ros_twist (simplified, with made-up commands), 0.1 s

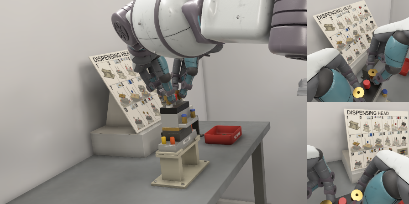R 796 245 233, 20 36 -91, 88 -48 0, 9, tips 21 37 153, 24 77 154, 9 55 79. L 787 319 234, -19 -35 -92, -88 47 0, 8, tips 21 -39 153, 23 -78 155, 9 -55 79. Camera 199 1113 404, 61 -77 -18, -79 -60 -11

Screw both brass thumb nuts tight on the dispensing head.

right_twist: {linear: {x: 0.000, y: 0.000, z: 0.000}, angular: {x: 0.00, y: 0.00, z: 0.00}}
right_gripper: {position: 0.000}
right_thumb: {thumb_x: -0.010, thumb_y: -0.040, thumb_z: 0.010}
right_index: {index_x: 0.000, index_y: 0.029, index_z: 0.010}
right_middle: {middle_x: 0.000, middle_y: -0.012, middle_z: 0.014}
left_twist: {linear: {x: 0.004, y: 0.002, z: -0.004}, angular: {x: 0.01, y: 0.01, z: -0.06}}
left_gripper: {position: 0.000}
left_thumb: {thumb_x: 0.000, thumb_y: 0.028, thumb_z: 0.009}
left_index: {index_x: -0.010, index_y: -0.041, index_z: 0.010}
left_middle: {middle_x: 0.000, middle_y: 0.005, middle_z: 0.015}
